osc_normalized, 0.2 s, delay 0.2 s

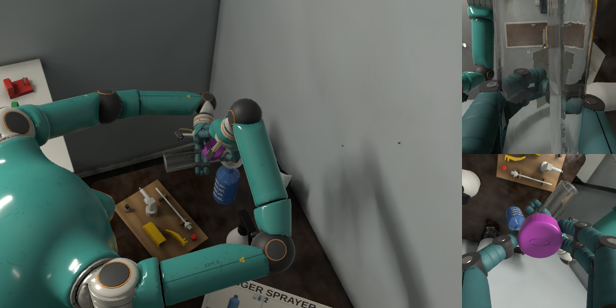R 469 -31 1077, -1 32 -95, -35 89 31, 41, tips 0 -29 145, 12 29 146, -12 28 146. L 471 5 930, -62 -78 -3, 9 -4 -100, 0, tips 0 4 141, 12 0 143, -12 1 143. Base. Camera -138 -643 2300, 42 39 -82, 78 -62 11

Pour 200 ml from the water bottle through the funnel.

[0.000, 0.000, 0.000, 0.000, 0.000, 0.000, 0.59, 0.000, 0.000, 0.000, 0.000, 0.000, 0.000, 0.000, 0.000, 0.000, 0.000, 0.000, 0.000, 0.000, 0.000, 0.000, 1.00, 0.000, 0.000, 0.000, 0.000, 0.000, 0.000, 0.000, 0.000, 0.000, 0.000, 0.000, 0.000]
